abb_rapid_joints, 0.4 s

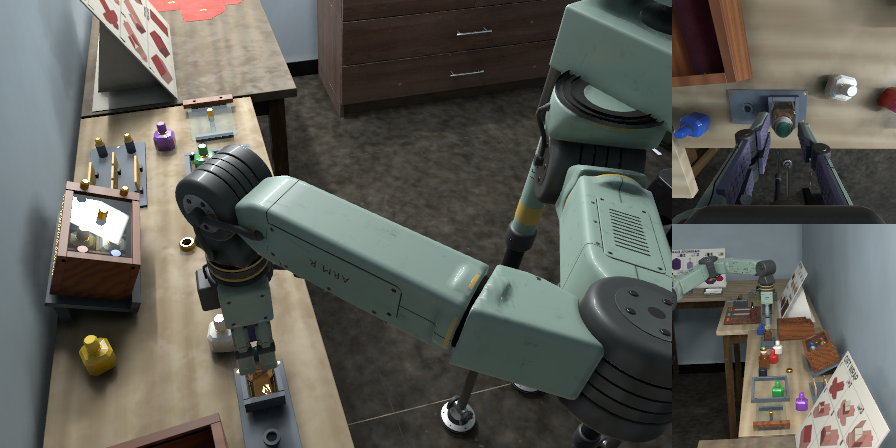R joints -47 102 82 109 76 93 134, 681 -68 116, -1 1 -100, -29 -96 0, 34. Torso joints 618. Camera 804 322 699, -38 -62 -69, -85 52 0
MoveAbsJ [-47.4,101.8,82.5,109.3,76.2,93.5,133.6], vmax, fine, tool0;
g_MoveTo 33.6;
Set_torso [618.2];

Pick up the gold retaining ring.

MoveAbsJ [-46.8,103.3,80.6,108.2,74.3,95.0,133.5], vmax, fine, tool0;
